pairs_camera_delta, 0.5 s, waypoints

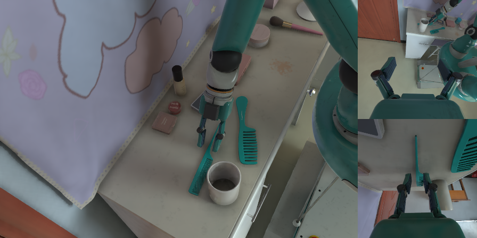R 78 61 864, -12 87 48, 92 28 -29, 29. L 398 263 336, -56 -10 82, 51 -82 25, 96. Camera 796, -11 -53 -84

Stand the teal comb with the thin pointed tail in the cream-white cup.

R: position x=+2 y=+7 z=+11 | L: position x=+0 y=+0 z=+0
